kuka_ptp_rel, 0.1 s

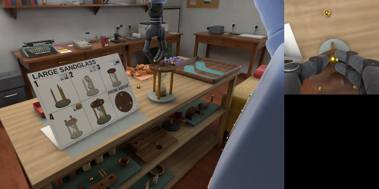R joints 144 31 -128 111 -68 39 -91, 684 -180 218, 0 0 -100, -29 -96 0, 12, tips 0 -17 177, 15 16 177, -15 19 178. Torso joints 438. Base. Camera 25 578 493, 63 -64 -44, -71 -70 -1

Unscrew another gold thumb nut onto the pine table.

PTP_REL {A1 0.40, A2 0.05, A3 -0.35, A4 0.45, A5 0.72, A6 -0.30, A7 -7.31}
GRIP(0.0)
